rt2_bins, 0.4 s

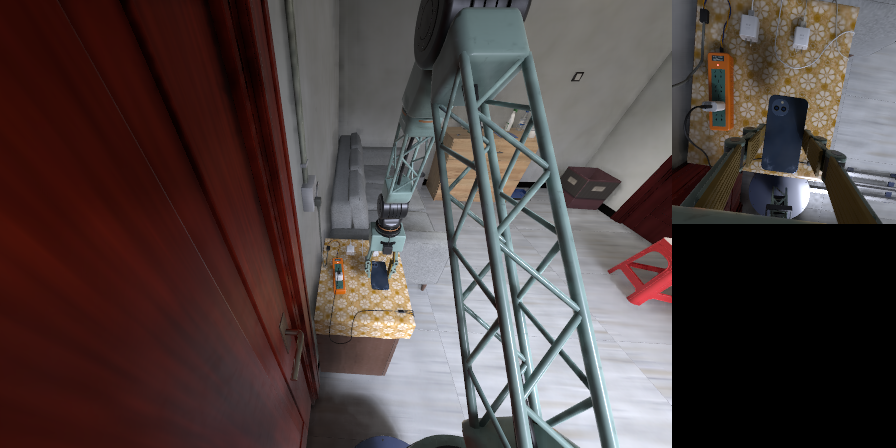R 674 25 884, 0 0 -100, -5 -100 0, 72. Base. Camera 65 210 1644, 77 0 -63, 0 -100 0

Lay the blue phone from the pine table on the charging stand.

0 130 125 120 128 128 128 165 128 128 128
